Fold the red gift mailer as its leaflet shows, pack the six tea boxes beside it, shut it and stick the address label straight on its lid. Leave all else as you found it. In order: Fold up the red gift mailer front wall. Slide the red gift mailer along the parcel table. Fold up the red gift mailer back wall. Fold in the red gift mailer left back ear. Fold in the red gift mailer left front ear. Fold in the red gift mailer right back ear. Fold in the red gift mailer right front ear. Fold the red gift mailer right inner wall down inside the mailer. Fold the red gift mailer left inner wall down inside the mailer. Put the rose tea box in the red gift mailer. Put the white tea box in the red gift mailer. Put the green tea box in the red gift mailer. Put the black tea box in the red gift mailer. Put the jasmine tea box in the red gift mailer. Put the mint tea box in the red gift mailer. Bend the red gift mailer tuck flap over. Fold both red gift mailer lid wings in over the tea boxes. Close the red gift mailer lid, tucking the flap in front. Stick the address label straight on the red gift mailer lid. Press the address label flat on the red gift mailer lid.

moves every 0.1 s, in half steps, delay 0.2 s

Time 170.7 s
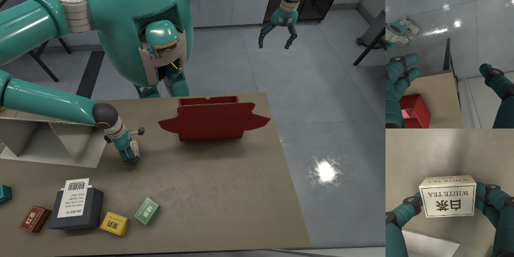C559 R435665324500600500530500405064t500458646i512539647m488539647e375561324 L582629429500600500598500480088t500553645i512448647m488448647e572550500

R501444502
R507440514500502500500
R511450528502504501500
R514454533502504501500
R514456533500506500500
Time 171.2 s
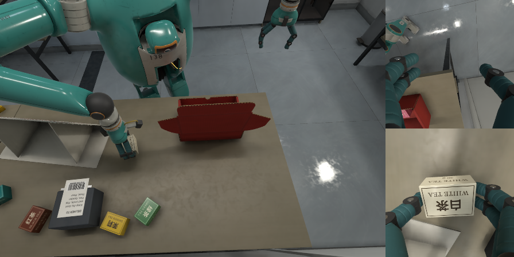C559 R435655326500600500529500404064t500458646i512539647m488539647e372556326 L581629429500600500598500479088t500553645i512448647m488448647e572549500

R521464539500508500500e517478498
R531470546500510500500
R535474547499510502500
R539474548500512500500
R556484554502512501500
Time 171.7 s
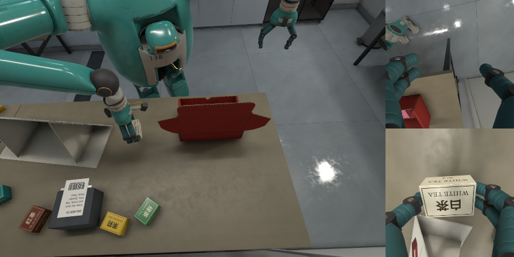C559 R442644337500600500522500402064t500458646i512539647m488539647e375551326 L581630429500600500598500480088t500553645i512448647m488448647e572549499

R575492560502512501500
R585496560500510500500e612496485
R586496556500510500500
R590496543501508498500
R592504529502506499500
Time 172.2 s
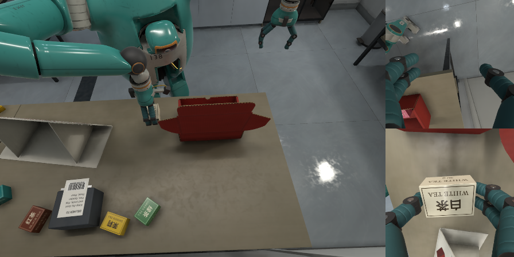C559 R460641352500600499512499401064t500458646i512539647m488539647e397550322 L582629428500600500598500479088t500553645i512448647m488448647e572550500

R597498518501506498500e595504509
R597498518500506500500
R598498520500504500500
R596496520501504498500
R592500512
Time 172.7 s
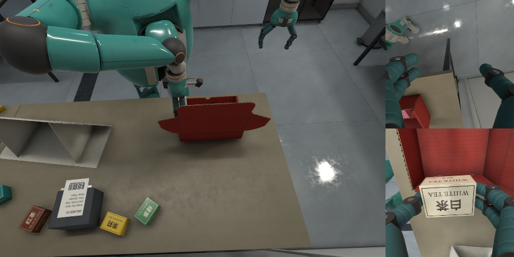C559 R486641359499600500505500400064t500458646i512539647m488539647e425551324 L582630428500600500598500480088t500553645i512448647m488448647e572550499

R586502505
R584502502
R584502504e561514535
R584502504
R580500503
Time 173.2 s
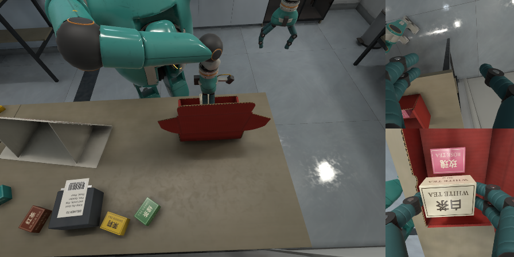C559 R511641362500600501504501400064t500458645i512539647m488539647e445557331 L582629428500600500598500480088t500553645i512448647m488448647e572550500

R562506502
R545508502
R539508502
R534508503
R520506501
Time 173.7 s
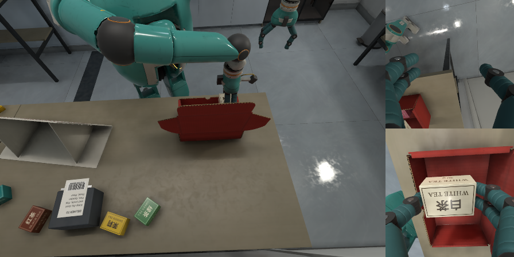C559 R528642363500600501504501400064t500458645i512539647m488539647e459562340 L582629429500600500598500480088t500553645i512448647m488448647e572550500

hold
R500498500
hold
R500506500
R500538500
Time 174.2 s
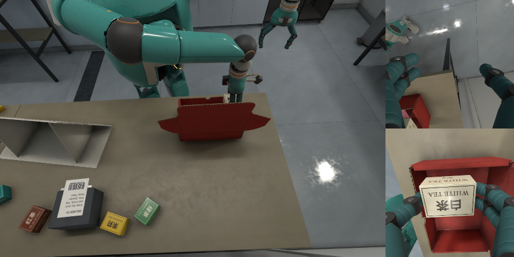C559 R532643363500600501504501400064t500458645i512539647m488539647e463564343 L582629429500600500598500480088t500553645i512448647m488448647e572550500

R500568500
R498564499
R500544500
R500536500
R499536502
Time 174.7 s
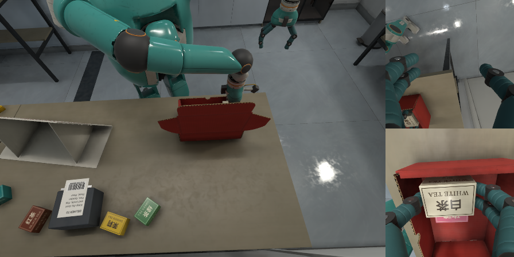C559 R532654363500600501504501400064t500458645i512539647m488539647e464571344 L582630429500600500598500480088t500553645i512448647m488448647e572550500

R500532500
R501528498498500499500
R498518499
hold
R500500500
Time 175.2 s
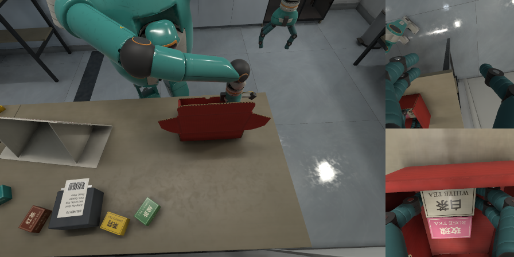C559 R532664363500600500504500400064t500458645i512539647m488539647e465576345 L582629429500600500598500480088t500553645i512448647m488448647e572550500

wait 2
R500504500
R498508499t500510499i500491499m500491499
Rt500504500i500497500m500497500
Rt500499500i500501500m500501500
Rt500498500i500502500m500502500
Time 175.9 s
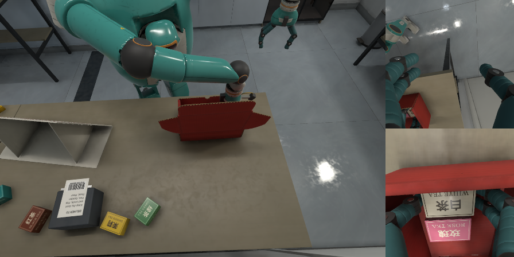C559 R532665363500600500504500400064t500458645i512539647m488539647e465577345 L582629429500600500598500480088t500553645i512448647m488448647e572550500

Rt500497500i500504500m500504500
Rt500497500i500504500m500504500
R499502502500500500500t500497500
Rt500497500
R500500500
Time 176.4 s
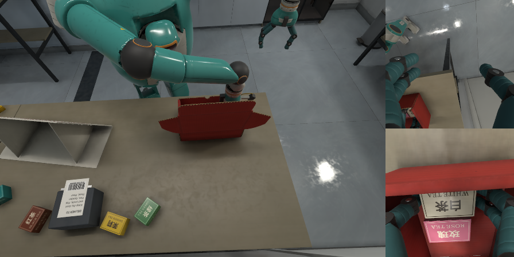C559 R531665363500600500504500400071t500454646i512542647m488542647e465578345 L582629429500600500598500480088t500553645i512448647m488448647e572550500

hold
hold
R496464499i500502500m500502500
R492428500
R488412499t500501500i500502500
R479418501
